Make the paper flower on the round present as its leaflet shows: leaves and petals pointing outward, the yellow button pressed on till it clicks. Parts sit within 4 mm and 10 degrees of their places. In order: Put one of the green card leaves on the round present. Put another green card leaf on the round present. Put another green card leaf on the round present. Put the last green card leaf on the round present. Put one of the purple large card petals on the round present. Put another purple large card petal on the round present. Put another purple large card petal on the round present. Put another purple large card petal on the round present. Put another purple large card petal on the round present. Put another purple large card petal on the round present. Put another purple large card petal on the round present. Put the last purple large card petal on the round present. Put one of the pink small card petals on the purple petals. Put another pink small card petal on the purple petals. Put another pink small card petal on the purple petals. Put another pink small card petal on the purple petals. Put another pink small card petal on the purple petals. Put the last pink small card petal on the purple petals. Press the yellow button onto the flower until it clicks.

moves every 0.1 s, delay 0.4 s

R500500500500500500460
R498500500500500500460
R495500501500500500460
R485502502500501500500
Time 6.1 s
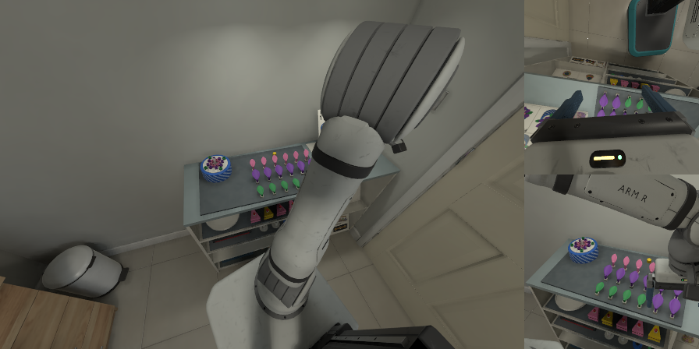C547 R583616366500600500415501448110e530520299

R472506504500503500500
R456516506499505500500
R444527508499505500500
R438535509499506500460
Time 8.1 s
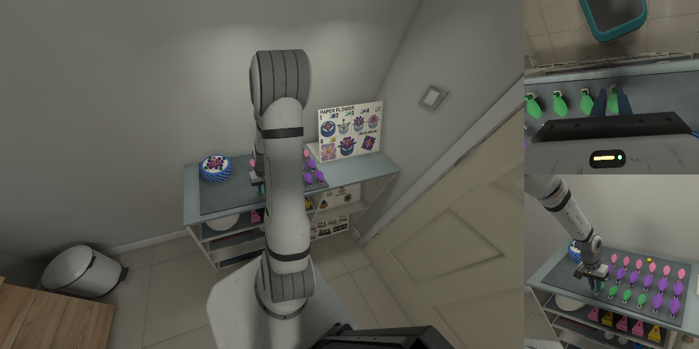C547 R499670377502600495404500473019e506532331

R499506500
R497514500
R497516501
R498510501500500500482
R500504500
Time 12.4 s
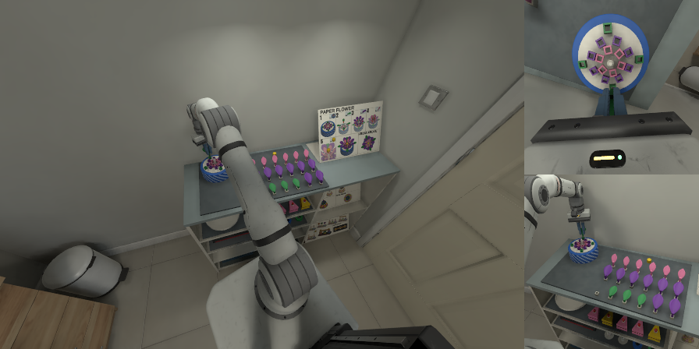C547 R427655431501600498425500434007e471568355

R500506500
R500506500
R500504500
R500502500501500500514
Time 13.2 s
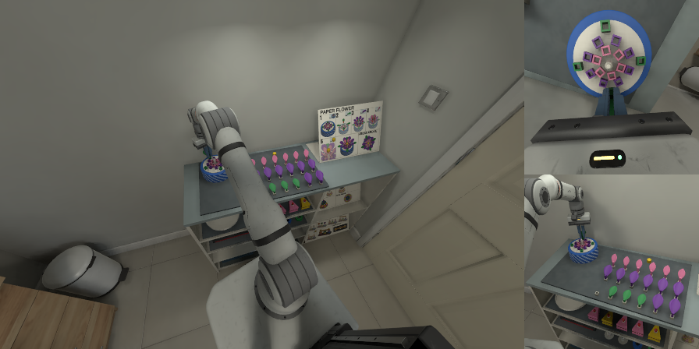C547 R426660430502600498425500434007e470569356

hold
hold
R501494500
R501488499
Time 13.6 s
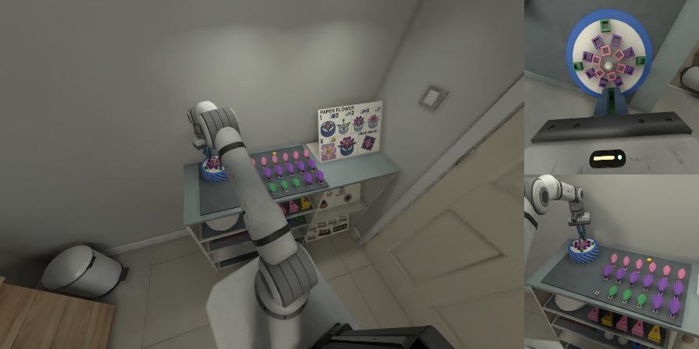C547 R426660430502600499425500434010e470569356

R505479497
R510475494500501500500
R523480487499504500500
R535491479499506499508
R547497473499507499500
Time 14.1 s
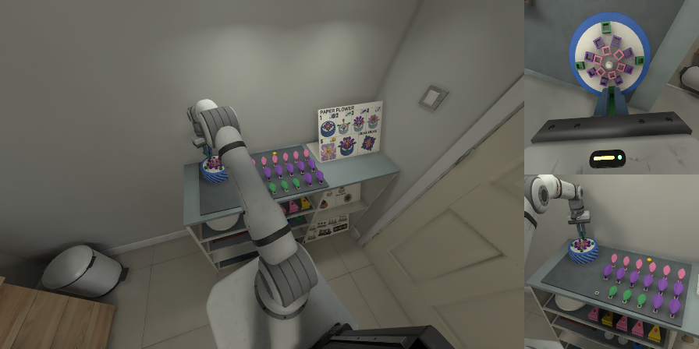C547 R427657430501600499425500434010e470568355

R553498469500508500500
R557499467500509500500
R558499466499509499500
R557500467499508499500
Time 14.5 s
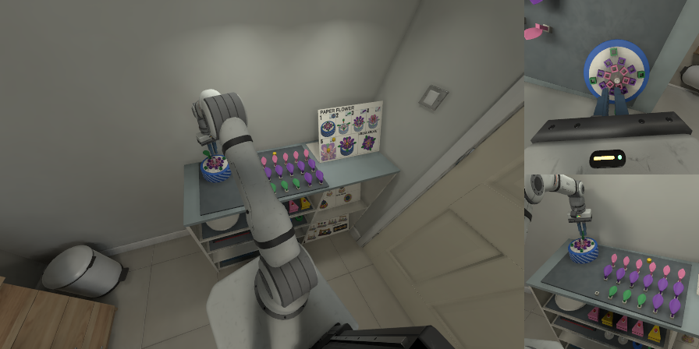C547 R438650424502600498421500438010e476557350

R557500467499508499500
R557500466499509500500
R557501467499509500500
R557508467499509499500
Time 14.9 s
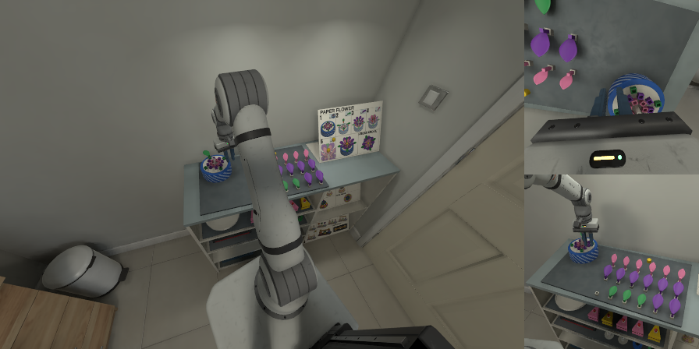C547 R461650411502600498414500448018e488542341

R557517467499509499500
R555529468499508499500
R551536470499507499500
R541537476499506499500
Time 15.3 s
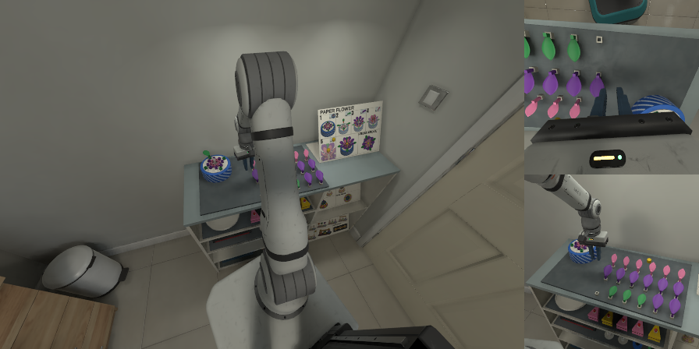C547 R485651397501600497409500460018e500532332

R530533483500505500500
R517522490500503500500
R508512496
R502504499500500499500
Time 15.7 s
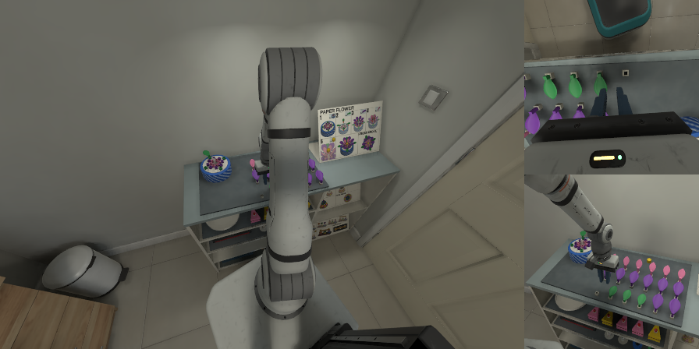C547 R508663384501600496405500470018e510531330

hold
hold
hold
R500506501
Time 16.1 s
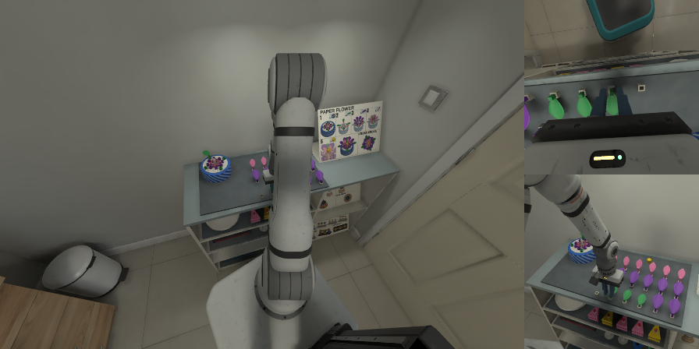C547 R514672381501600496403500474018e514533335

R500511502
R500511502
R500506501500500500482
hold
hold
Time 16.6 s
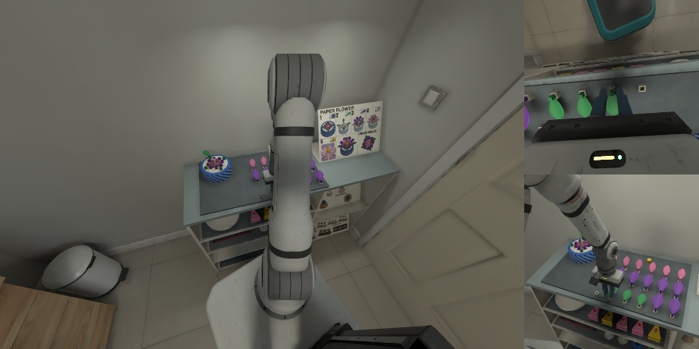C547 R514672381501600496404500474018e514534336

hold
R500500500
hold
R500499500
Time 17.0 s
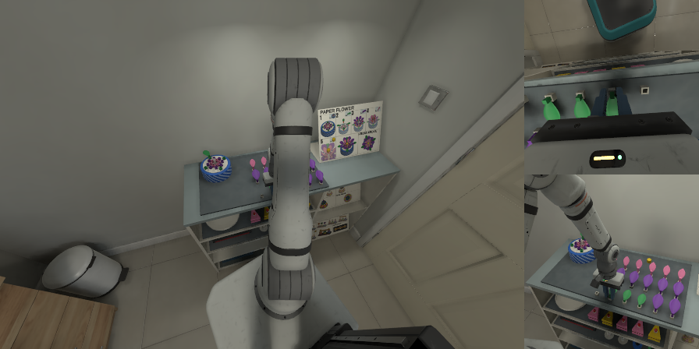C547 R514676382501600496404500474013e514536338

R500495500
R499488501
R496473502500497500500
R490459504500493500500
R477452508500485500500
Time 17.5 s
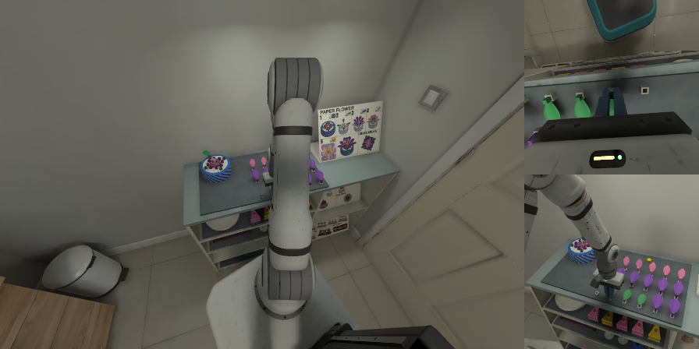C547 R514675381501600495404500474007e514536338

R462455513500475500500
R447469519500465500500
R438483523500459501500
R434494524500457501500
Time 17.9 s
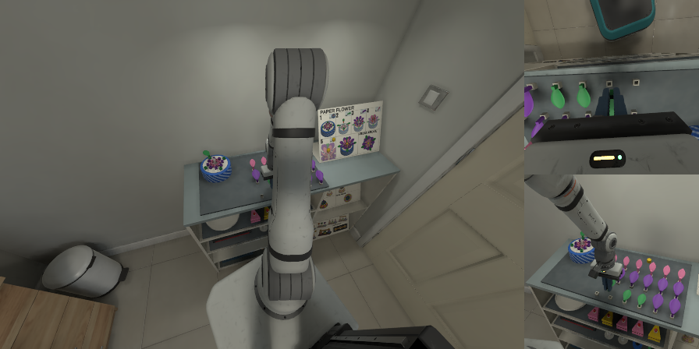C547 R511663383502600496406500467007e513531331

R434499525500456501500
R433501524500455501500
R433501524500455502500
R433501525500456502500
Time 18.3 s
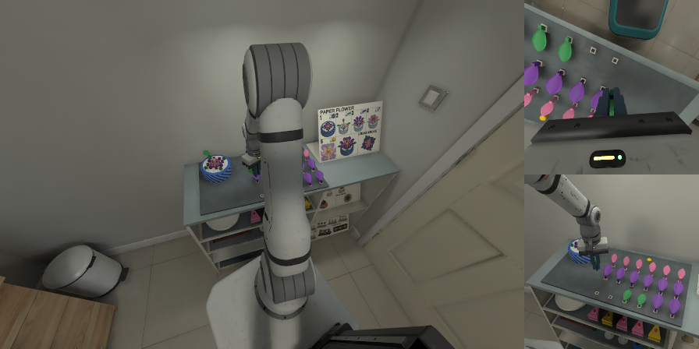C547 R489651390504600498434501425007e504528325

R433501525500456502500
R434502524500456501500
R437502523500458501500
R448505519500465502500
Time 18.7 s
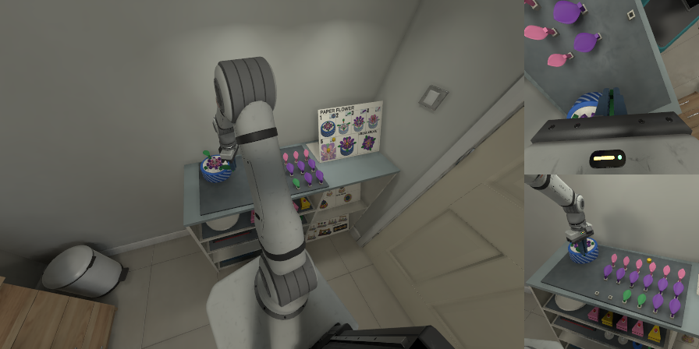C547 R461651400504600500492500400007e491535332

R461508515500474502500
R478511509500485501500
R490511504501493501500
R498507501
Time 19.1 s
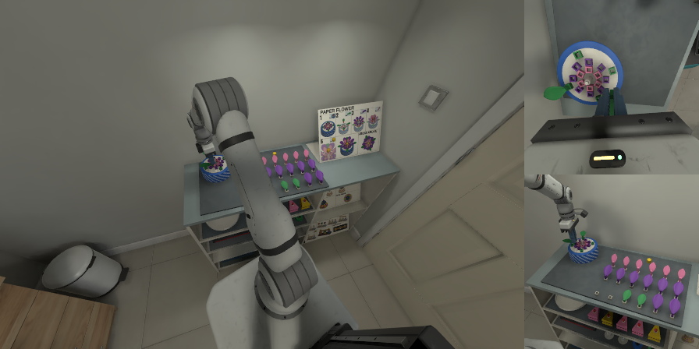C547 R434651409503600501551499414007e478545339

hold
R500500500
hold
hold
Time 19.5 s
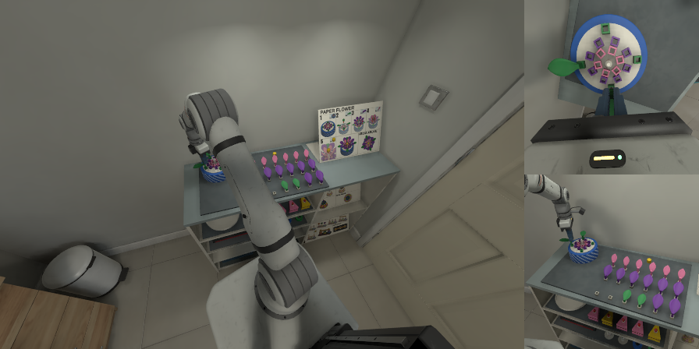C547 R426655412501600502567501425007e471553343

R500502500
R500504500500501499500
R500505501
R500505500
R500506500
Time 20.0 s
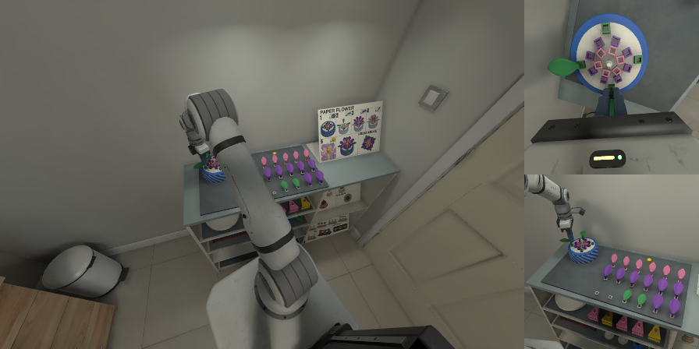C547 R425655412501600502566501425007e471553343

R500506500
R500506500
R500504500
R500502500500500500514
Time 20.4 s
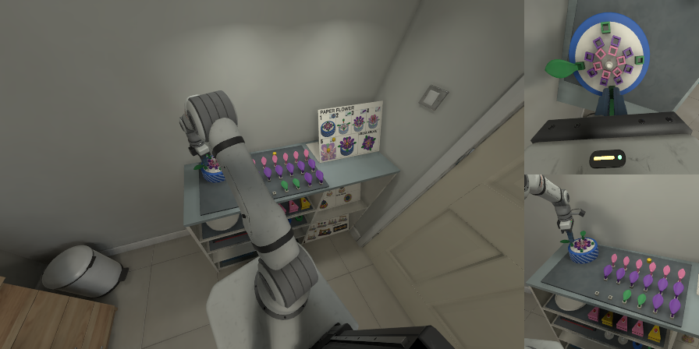C547 R425657412502600502566500425007e470554344

R500501500500500500503
hold
hold
hold
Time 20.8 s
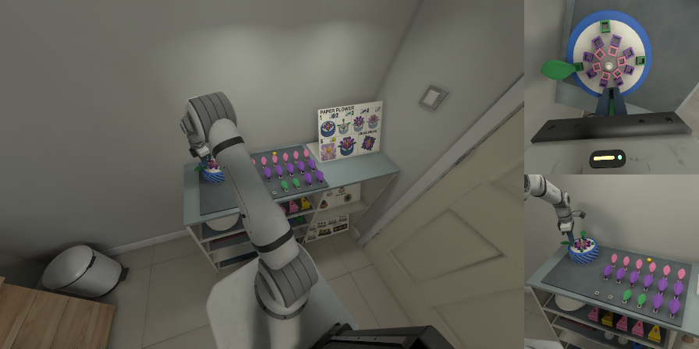C547 R425660413502600502566500425007e470555345

hold
hold
hold
R500493500
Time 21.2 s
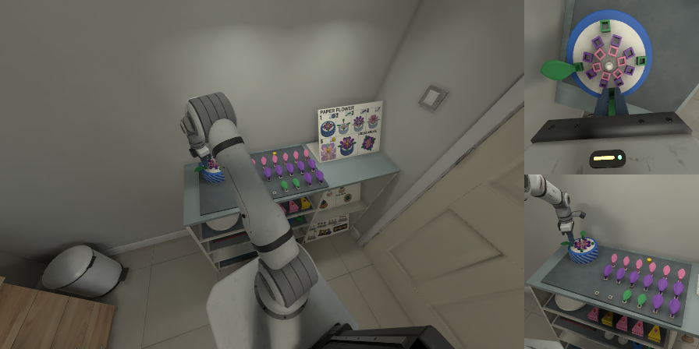C547 R425660413502600502566500425010e470555345

R501487499
R507485498500503500500
R516487495500508500500
R532492492500518500500
R547496487500526500508
R559499484500533500500
R565499482500536499500
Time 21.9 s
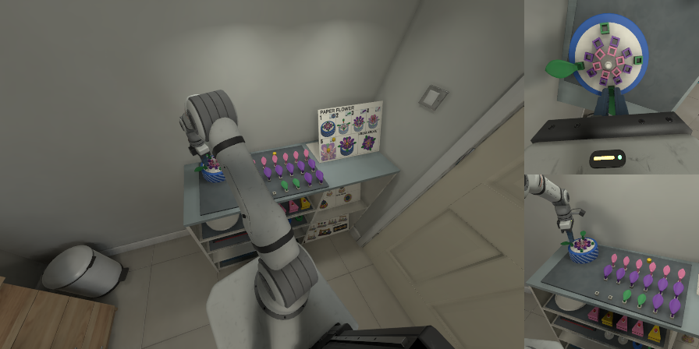C547 R426656412502600502565500424010e471553344

R568500481500538499500
R568499481500538499500
R568499481500538499500
R568500481499538499500
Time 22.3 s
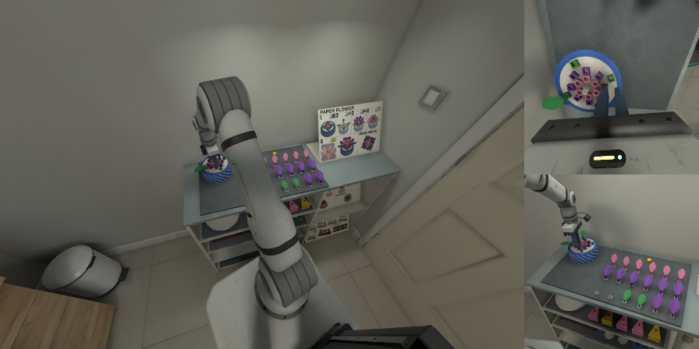C547 R444654408502600501535501406015e481544339

R568500481499538499500
R569500482499538499500
R569501481499538499500
R568506482499538499500
